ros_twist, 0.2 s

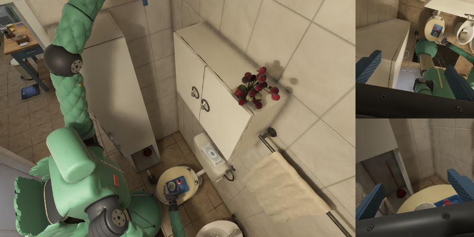R 439 -28 247, 34 92 -17, 94 -35 0, 108. L 616 424 1606, 0 0 -100, 0 -100 0, 110. Camera 352 -458 1990, 23 50 -83, 88 -47 -4

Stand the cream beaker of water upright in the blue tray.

finished: true
